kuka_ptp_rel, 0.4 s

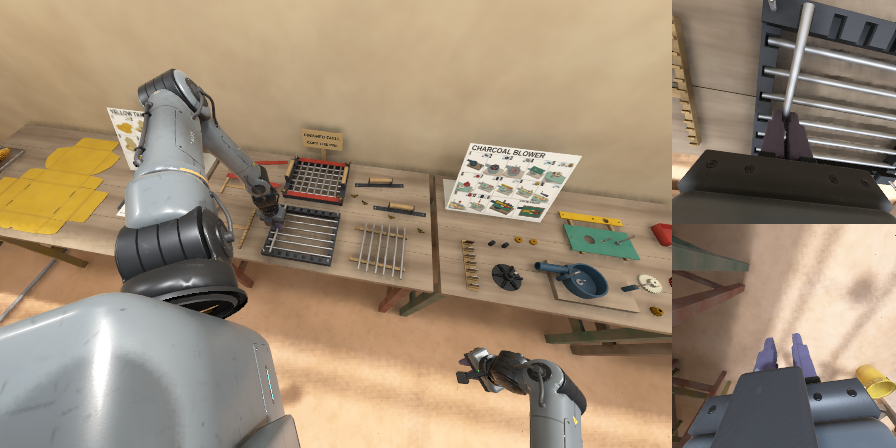R joints 58 10 -79 42 -68 -24 114, 554 -129 875, 0 -1 -100, 0 -100 1, 24. L joints -4 96 -70 100 -16 -4 -29, 131 587 879, 0 0 -100, 85 -53 0, 9. Torso joints 593. Base. Head 68 60. Camera 185 62 1709, 19 46 -87, 93 -37 0

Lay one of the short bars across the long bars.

L: PTP_REL {A1 -0.01, A2 -1.26, A3 0.14, A4 -1.27, A5 -0.17, A6 -0.04, A7 -0.41}
L: GRIP(0.1)
